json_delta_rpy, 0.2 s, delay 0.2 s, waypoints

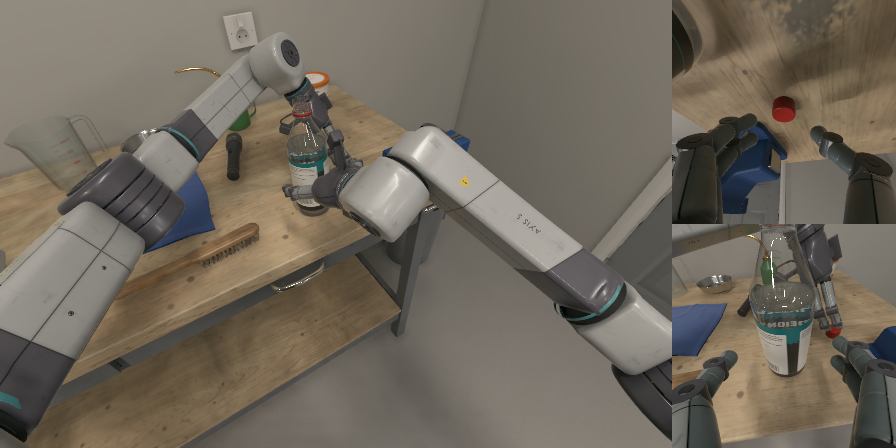R 623 182 1016, 68 57 -45, 64 -77 0, 105, tips 0 -61 146, 12 61 147, -12 61 147. L 808 192 963, 18 -44 -88, 93 38 0, 58, tips 0 38 145, 12 -37 147, -12 -37 147. Camera 187 23 1365, 67 21 -71, 25 -97 -5

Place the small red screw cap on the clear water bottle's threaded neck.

{"right": {"position": {"x": 36.6, "y": 28.8, "z": -18.3}, "rotation": {"roll": -0.5, "pitch": -0.1, "yaw": 0.0}, "grip": 0.73, "thumb": {"thumb_x": 0.0, "thumb_y": 4.1, "thumb_z": -0.3}, "index": {"index_x": 0.0, "index_y": -7.7, "index_z": -0.3}, "middle": {"middle_x": 0.0, "middle_y": -7.7, "middle_z": -0.3}}, "left": {"position": {"x": 5.8, "y": -8.9, "z": -36.5}, "rotation": {"roll": 0.0, "pitch": -0.8, "yaw": -0.3}, "grip": 0.31, "thumb": {"thumb_x": 0.0, "thumb_y": -13.2, "thumb_z": -2.1}, "index": {"index_x": 0.0, "index_y": 10.8, "index_z": -1.0}, "middle": {"middle_x": 0.0, "middle_y": 10.8, "middle_z": -1.0}}}
